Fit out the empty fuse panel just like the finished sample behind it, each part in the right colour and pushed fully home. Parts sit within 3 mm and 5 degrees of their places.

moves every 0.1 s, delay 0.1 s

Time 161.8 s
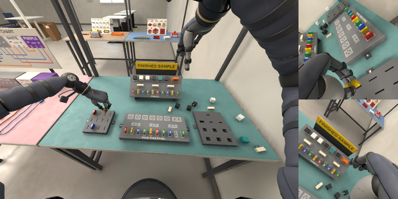C545 R532538341500600500501500600096t515488623i521606624m504606625r487607622l472604602e600533303 L439615345503600501400503504005t515463624i524444625m507444626r490458556l478458551e377554281 E500545

L541500487
L541500487e509496513
L541500488e510494514
L542499488e513495516
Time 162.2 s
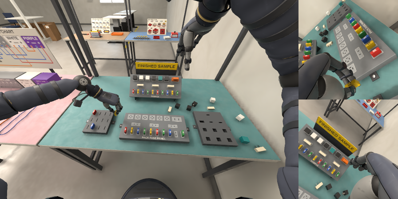C545 R532539341500600500501500600096t515488623i521606624m504606625r487607622l472604602e600533303 L457615339504600502400504503005t515463624i524444625m507444626r490458556l478458551e380553286 E500545

L542500487e514497517
L542500487e516497518
L542501487e518496519
L541500487e521495520
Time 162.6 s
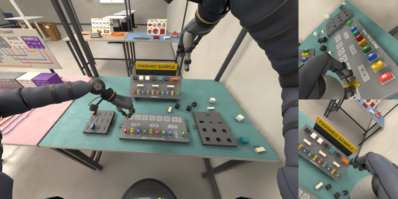C545 R532539341500600500501500600096t515488623i521606624m504606625r487607622l472604602e600533303 L475616334504600502400504503005t515463624i524444625m507444626r490458556l478458551e387552294 E500545

L541500488e523493520
L541500487
L541500487
L541499487
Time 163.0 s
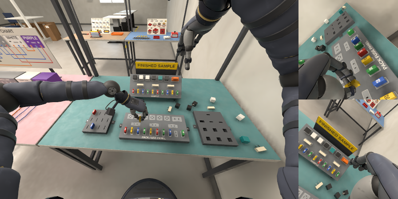C545 R532538341500600500501500600096t515488623i521606624m504606625r487607622l472604602e600532303 L493614328504600502400504503005t515463624i524444625m507444626r490458556l478458551e398547302 E500545

L541499487
L541499488e534491518
L542500488e537490517
L542500488e538492515
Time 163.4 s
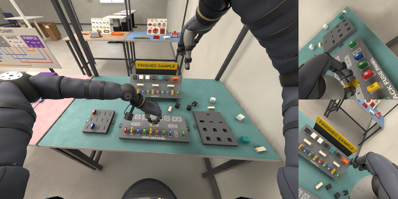C545 R532538341500600500501500600096t515488623i521606624m504606625r487607622l472604602e600532303 L511615323504600502400504503005t515463624i524444625m507444626r490458556l478458551e413544311 E500545

L541501487e538494513
L540502487e539495511
L539504487e539497509
L534509489e535502507
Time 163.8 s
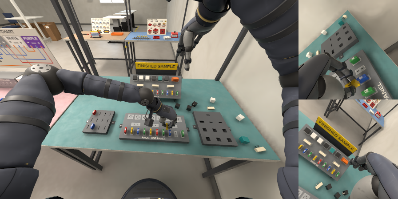C545 R532539341500600500501500600096t515488623i521606624m504606625r487607622l472604602e600533303 L529616317504600502400504503005t515463624i524444625m507444626r490458556l478458551e431543316 E500545

L527514491e529506505
L515515495e517509503
L504513499e506507501
hold
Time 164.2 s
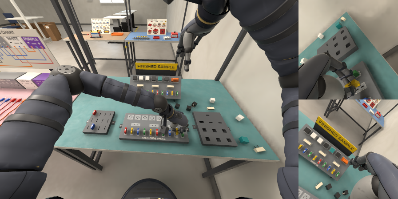C545 R532540341500600500501500600096t515488623i521606624m504606625r487607622l472604602e600533303 L539623314504600502400504503005t515463624i524444625m507444626r490458556l478458551e439547317 E500545

L499502500
hold
Lt500490497m499506497r500499500
hold
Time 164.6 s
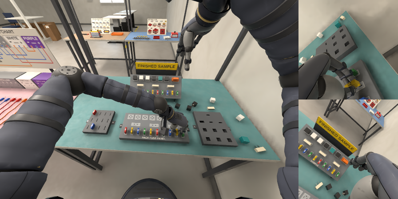C545 R532539341500600500501500600096t515488623i521606624m504606625r487607622l472604602e600533303 L539623314504600502400504503005t515463624i524444625m507444626r490458556l478458551e439546317 E500545

L500500500499501501500
L500501500498502501500
hold
hold
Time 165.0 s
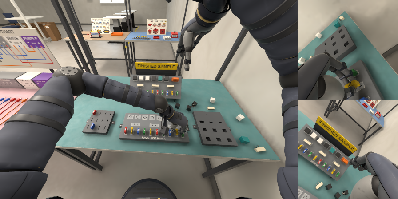C545 R532539341500600500501500600096t515488623i521606624m504606625r487607622l472604602e600533303 L539623314503600500400503505005t514464624i524444625m506444625r490457556l478458551e439547317 E500545

hold
L500500500500500501500
L500500500500499502500
hold
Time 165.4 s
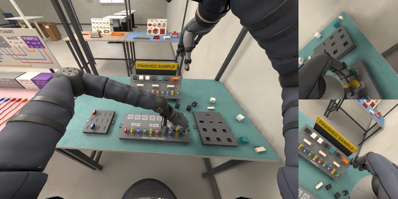C545 R532539341500600500501500600096t515488623i521606624m504606625r487607622l472604602e600533303 L539623314502600500400502505005t514464624i524444625m506444625r490457556l478458551e440547317 E500545

L500501499
L500502499
L500502500
L500502500
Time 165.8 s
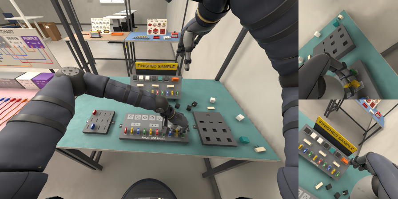C545 R532539341500600500501500600096t515488623i521606624m504606625r487607622l472604602e600533303 L539624314501600500400501504005t514464624i524444625m506444625r490457556l478458551e440547317 E500545

L500502500
hold
L499501500
hold
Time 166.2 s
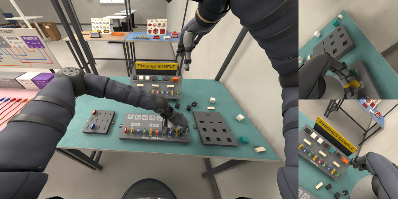C545 R532539341500600500501500600096t515488623i521606624m504606625r487607622l472604602e600533303 L539624314501600500400501504005t514464624i524444625m506444625r490457556l478458551e440547317 E500545

hold
L500503500t502486495i498507497m500507496
L500504500t503476490i497511495m499511494l500500501
L500505500t504470487i497514494m499514493
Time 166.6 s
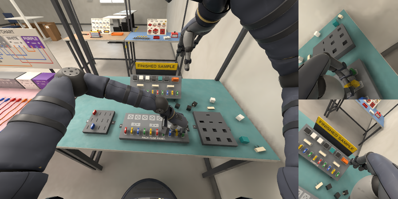C545 R532539341500600500501500600096t515488623i521606624m504606625r487607622l472604602e600533303 L539625314502600500400501504004t514463624i523445625m507444625r490457556l478458551e440547317 E500545

L500505500
L500505500t504471487l500500499
L500506500
L500507500
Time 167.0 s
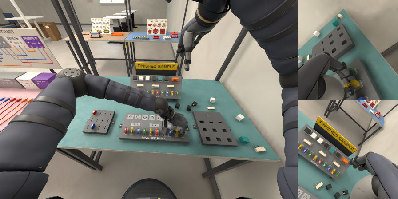C545 R532539341500600500501500600096t515488623i521606624m504606625r487607622l472604602e600533303 L539626314502600501400502504003t514462624i524445625m508444625r490457556l478458551e441548317 E500545

L499508500
L500507500
L500507500
L500509500
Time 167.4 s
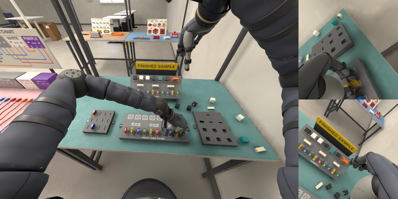C545 R533539341500600500501500600096t515488623i521606624m504606625r487607622l472604602e600533303 L539627314502600501400502504003t514463624i524445625m508445625r490457556l478458551e441549318 E500545

L500510500
L500512500499500501500
L500513500
Lt504470486
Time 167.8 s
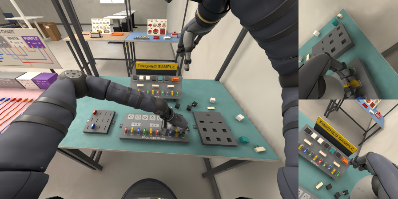C545 R533539341500600500501500600096t515488623i521606624m504606625r487607622l472604602e601533304 L539627315503600500400503504003t514463624i523445625m508445625r490457556l478458551e441550318 E500545

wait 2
L499510500
L499506500
L500504500
L500501500e501497500
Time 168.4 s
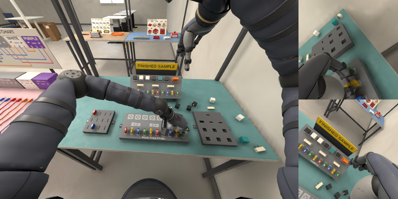C545 R533539341500600500501500600096t515488623i521606624m504606625r487607622l472604602e600533303 L539627314502600500400502504003t514463624i523445625m508445625r490457556l478458551e440549317 E500545

L500498500e501495500
L500496500
L500496500
hold
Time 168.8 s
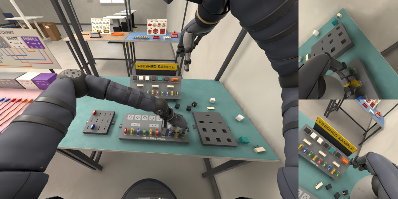C545 R532539341500600500501500600096t515488623i521606624m504606625r487607622l472604602e600533303 L538627314501600500400501504003t515463624i524445625m508444625r490457556l478458551e440549317 E500545

L500496500
Lt504471486m497515492
Lt503478491i498511496m497511494
L499498499t501492498i499504499m499504499
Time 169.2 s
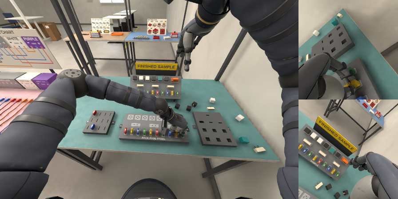C545 R532539341500600500501500600096t515488623i521606624m504606625r487607622l472604602e600533303 L539627314501600500400501504003t515463624i524444625m507444625r490457556l478458551e440549317 E500545

L499499499t500501500i500499500m501499500
L499500500t500502500i500498500m501498500
Lt500503499i500497499m501497499
hold
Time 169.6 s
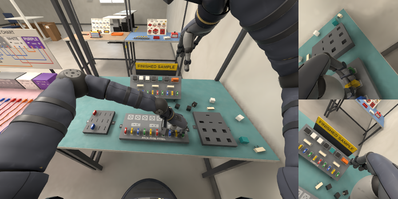C545 R532539341500600500501500600096t515488623i521606624m504606625r487607622l472604602e600533303 L539627314502600500400502504008t514465624i524442625m508442626r490457556l478458551e440549317 E500545

Lt500501500i500498500m501498500
L500500499i500500501
L500496499m500498500
L500491499i500501500m500498500
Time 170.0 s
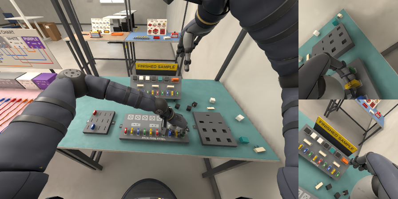C545 R532539341500600500501500600096t515488623i521606624m504606625r487607622l472604602e600533303 L539626314502600500400502504011t514466624i524441626m509440625r490457556l478458551e440548317 E500545

L500485500r500501502l500501501
L500481500i500499500m499500500r500502503l501501504
L500481500m498500500r500503505l501503504
L500484500r500501506l501501505
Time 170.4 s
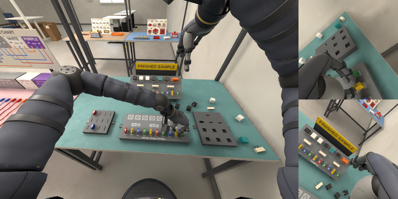C545 R532539341500600500501500600096t515488623i521606624m504606625r487607622l472604602e600533303 L539619314501600500400501504012t514466624i524441625m508439625r490459559l478460554e439545317 E500545

L500488500
L500492500t501500500r500500504l500500503
L500496500m500501500r500500502l501501502
Lr500500502l500500502
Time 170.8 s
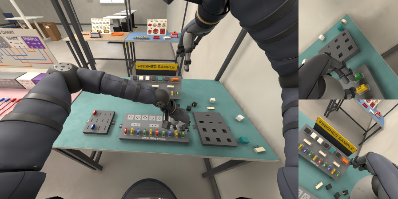C545 R532539341500600500501500600096t515488623i521606624m504606625r487607622l472604602e600533303 L539615314501600500400501504012t515466624i524440626m507439625r490460565l479461558e438543317 E500545

Lr500500501
Ll500500501
L500500501t500504500i500495500m500496500
L501499506500497500500t500513500i500487500m500487500e501495499
L502498513500494500500t500514500i500486500m500486500e503493499
L503498522500489500500
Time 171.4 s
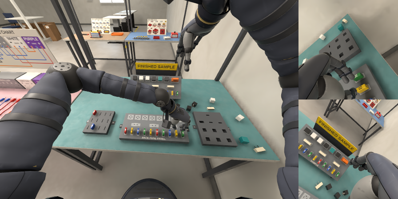C545 R532539341500600500501500600096t515488623i521606624m504606625r487607622l472604602e600533303 L539614315501600500400501502020t515471624i524435626m507436625r490460566l479461559e438542316 E500545

L504497529500486500500
L504497532500485501500
L505497532500484501500
L505497532501484500500e512491499
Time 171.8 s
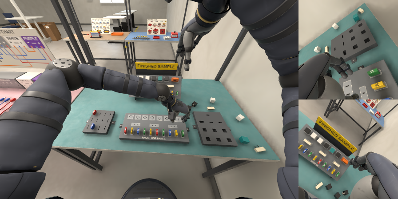C545 R532539341500600500501500600096t515488623i521606624m504606625r487607622l472604602e600533303 L540613327501600500401501484040t515481624i524426626m507426625r490460566l479461559e441540316 E500545

L505496532501484500500
L506496532500484501500
L506498531500484501500
L507503528501485500500
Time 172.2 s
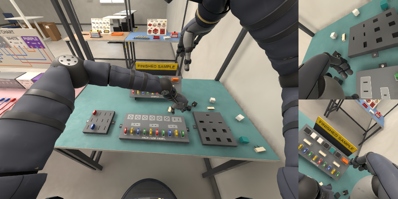C545 R532539341500600500501500600096t515488623i521606624m504606625r487607622l472604602e600533303 L543611343500600500409500458041t515481624i524425626m507426625r490460566l479461559e448538316 E500545

L508508525501485500500
L509511523501484500500e517514501
L509512523501484500500e515521501
L509512523500484500500e517523501
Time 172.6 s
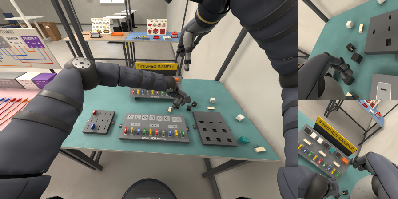C545 R532539341500600500501500600096t515488623i521606624m504606625r487607622l472604602e600533303 L546615353500600500422500438041t515481624i524425626m507426625r490460566l479461559e455543316 E500545

L508511523500485500500e517523500
L507510520501486500500e517522499
L506509517501488500500e514521498
Re499500500 L505506513501491500500e511516498
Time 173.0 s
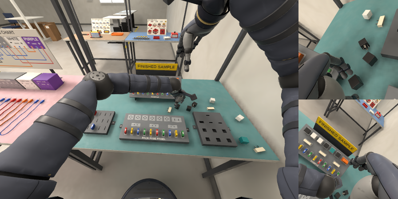C545 R533539341500600500501500600096t515488623i521606624m504606625r487607622l472604602e600533303 L550620363499600500437500422041t515481624i524425626m507426625r490460566l479461559e462553316 E500545

L503504508501494500500e507511498
L501502503
L500501501500499500500
hold
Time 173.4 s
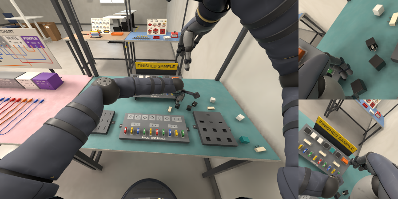C545 R532538341500600500501500600096t515488623i521606624m504606625r487607622l472604602e600532303 L551621366499600500443500418041t515481624i524425626m507426625r490460566l479461559e464555315 E500545

hold
L501501500502500502500t500499500i500501500
L501502499504501504500t500494499i500503499m500502499e506503499
L502503499506501508500t500498500i500502500m500502500e510507497
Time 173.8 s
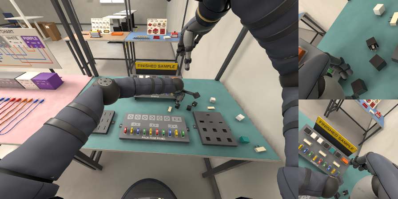C545 R532539341500600500501500600096t515488623i521606624m504606625r487607622l472604602e600532303 L551621366497600502444500417040t515481624i524426626m507426625r490460566l479461559e465556315 E500545

L503506498507501510500t500494499i500503499m500503499l500500499e515509496
L504507498508501511500t501489498i499506499m499505499r500500497l501500497e517510495
L503506499508500511500t500501500i500499500m500500501r500500501l501500500e516509494
L502508498506500508500t500505501i500498501r500500501l500500501e513510495
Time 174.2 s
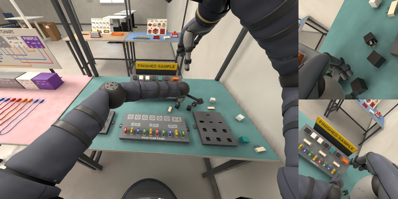C545 R532538341500600500501500600096t515488623i521606624m504606625r487607622l472604602e600533303 L551623366483598513442500418026t516472623i523431624m506430624r490460564l479461558e472560313 E500545

L501509498504501505500e508511496
L500510500m500499500e504511497
L500510500500500501500e502511498
L500507500e501510499
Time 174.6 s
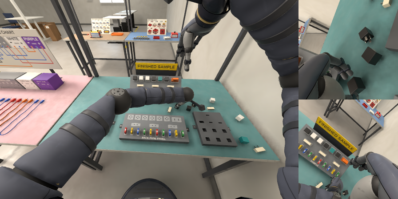C545 R532539341500600500501500600096t515488623i521606624m504606625r487607622l472604602e600533303 L552628366476596517442500419036t515479624i524428626m506428626r490460566l479461559e474565312 E500545

L500503500e500508499
hold
hold
L500500500
